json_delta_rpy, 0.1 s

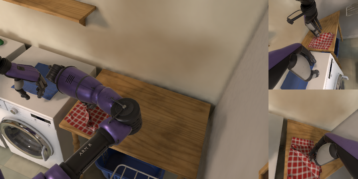R 793 -181 124, 0 0 -100, 77 -63 0, 0, tips 24 70 217, 38 92 221, 8 88 218, -22 88 213, -48 92 191. L 688 130 134, 0 0 -100, -71 71 0, 40, tips 26 -49 217, 36 -115 220, 7 -115 219, -22 -116 213, -48 -120 191. Camera -44 -713 1222, 68 19 -70, 36 -93 9

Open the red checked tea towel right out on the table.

{}
